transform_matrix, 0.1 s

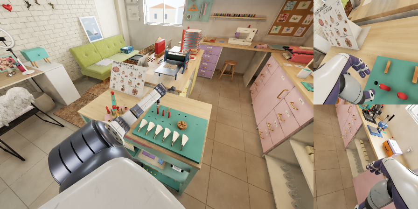R 515 -137 422, 0 0 -100, 96 -29 0, 96, tips 15 -12 123, 21 106 124, 4 106 125, -13 107 122, -28 104 102. L 519 581 132, 0 0 -100, -26 -96 0, 34, tips 15 -22 124, 24 -72 126, 7 -72 125, -10 -40 66, -21 -39 59. Head 51 42. Camera 104 64 721, 47 58 -67, 77 -63 0
right matrix: 0.295 0.956 0.003 0.515 0.956 -0.295 -0.001 -0.137 0.000 0.003 -1.000 0.422; gripper: 0.096; thumb: 0.015 -0.012 0.123; index: 0.021 0.106 0.124; middle: 0.004 0.106 0.125; ring: -0.013 0.107 0.122; little: -0.028 0.104 0.102
left matrix: 0.964 -0.265 -0.001 0.519 -0.265 -0.964 -0.002 0.581 0.000 0.002 -1.000 0.132; gripper: 0.034; thumb: 0.015 -0.022 0.124; index: 0.024 -0.072 0.126; middle: 0.007 -0.072 0.125; ring: -0.010 -0.040 0.066; little: -0.021 -0.039 0.059
head: 0.886 0.733

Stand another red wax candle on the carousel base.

right matrix: 0.295 0.956 0.003 0.514 0.956 -0.295 0.000 -0.137 0.001 0.003 -1.000 0.423
left matrix: 0.964 -0.265 0.003 0.527 -0.265 -0.964 -0.001 0.572 0.003 0.000 -1.000 0.117; thumb: 0.015 -0.023 0.124; ring: -0.010 -0.040 0.065; little: -0.021 -0.039 0.058
